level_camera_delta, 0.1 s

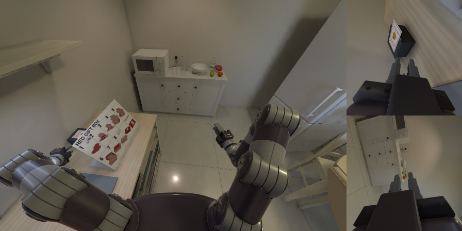R 267 545 467, -22 7 97, -1 -100 7, 22. L -672 677 385, -31 55 77, 13 83 -54, 22. Base. Camera 796, 0 69 72, 100 0 0

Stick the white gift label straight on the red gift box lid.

R500500500 L518502502501507494500 B500500500
